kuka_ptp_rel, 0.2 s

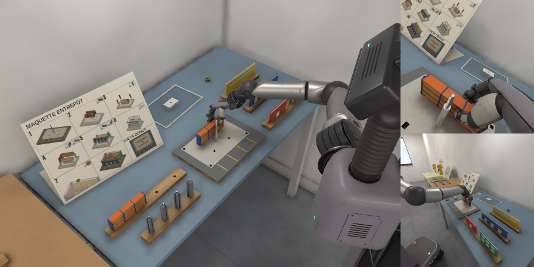R joints 132 105 38 91 -92 -38 25, 443 -480 812, 18 36 -92, 87 -49 -2, 15, tips 13 25 105, 18 53 105, 3 53 105, -11 53 102. Torso joints 714. Base. Camera 310 604 1809, 12 -71 -69, -99 -16 -1

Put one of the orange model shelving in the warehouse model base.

PTP_REL {A1 -0.04, A2 -0.08, A3 -0.37, A4 -0.12, A5 0.16, A6 0.41, A7 -0.11}
GRIP(0.0)
